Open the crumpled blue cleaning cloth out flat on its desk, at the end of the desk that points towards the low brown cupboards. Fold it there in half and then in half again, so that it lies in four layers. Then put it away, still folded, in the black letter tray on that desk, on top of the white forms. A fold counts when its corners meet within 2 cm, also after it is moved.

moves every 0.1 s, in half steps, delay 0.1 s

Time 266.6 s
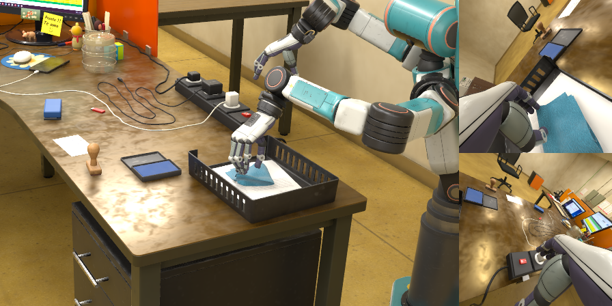C524 R543670765500600500404500527093t515490622i521603619m504605623r487605619l472601598e595635836 L524700680512599489589494546036t515478622i521427623m504427623r487427620l473424608e597653635

L540502452498506506500
L535508456498504506500
L526524467500502504500
L517530480501502503500
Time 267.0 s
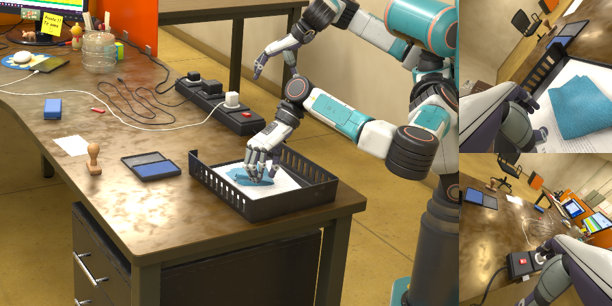C524 R543670765500600500404500527093t515490622i521603619m504605623r487605619l472601598e596635836 L533702668506599487591500542036t515478622i521427623m504427623r487427620l473424608e613666626

L510518492499502502500
hold
hold
hold
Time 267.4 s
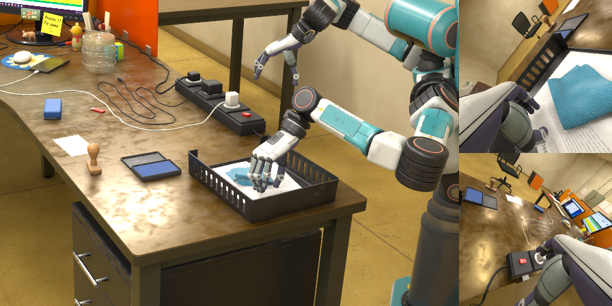C524 R543670765500600500404500527093t515490622i521603619m504605623r487605619l472601598e596635836 L535705667504599487591501541036t515478622i521427623m504427623r487427620l473424608e615668626

L501508498501500498500
L501516498
L500514500501500498500
L500508500
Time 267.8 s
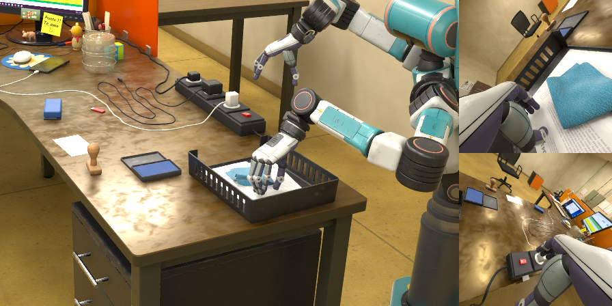C524 R543670765500600500404500527093t515490622i521603619m504605623r487605619l472601598e595635836 L535707667505599487591500541036t515478622i521427623m504427623r487427620l473424608e615669626

L499504502
L500502500
L504502493500498500500
L509502487500496500500
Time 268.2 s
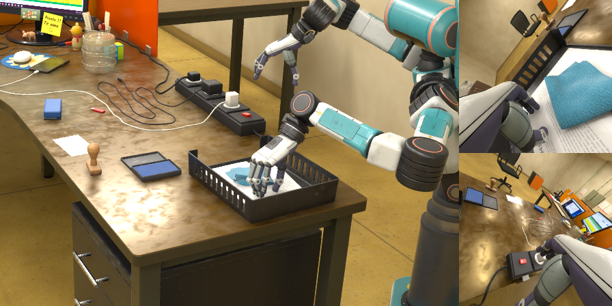C524 R543670765500600500404500527093t515490622i521603619m504605623r487605619l472601598e595635836 L534708667505599487591500541036t515478622i521427623m504427623r487427620l473424608e615668626

L513502484501496498500
L514502483501496498500
L511502483500494500500i500500499
L510502485
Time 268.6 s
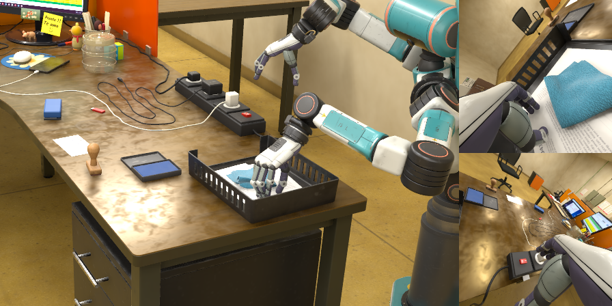C524 R544670765500600500404500527093t515490622i521603619m504605623r487605619l472601598e595635836 L537708663506599488590500544036t515478622i521427623m504427623r487427620l473424608e619671625

L510500485499496497500
L510500485499496497500
Lt499500501i500500501
hold
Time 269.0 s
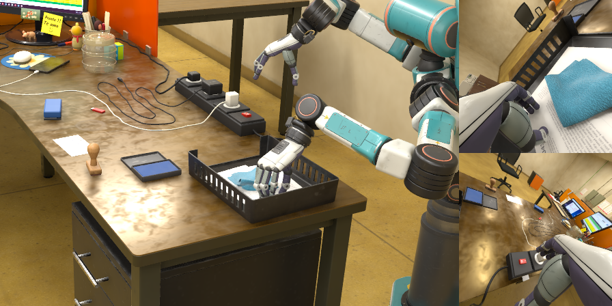C524 R543670765500600500404500527093t515490622i521603619m504605623r487605619l472601598e595635836 L538708660507599488588499547036t516478622i521427622m504427623r487427620l473424608e620672624

L501494498t500496499m500501500r500503500l500503500
L501486498500498500500t501489498i500504500m500504500r500505500l500506500
L496466502t500501500i500500499m500500501r500499500l500499500
L490450512i500499500l500499500
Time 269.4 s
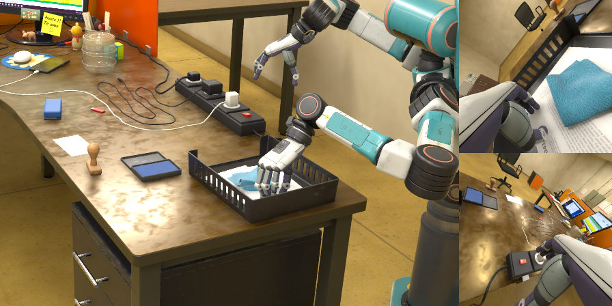C524 R543670765500600500404500527093t515490622i521603619m504605623r487605619l472601598e595635836 L539707660507599488588499547031t516474621i521428623m504428623r487429620l473427608e620672624

L474464529500498496500m500498500
L460486543501494491500i500499500l500499500
L450500551501494491500t500501500
L451502549503494492500
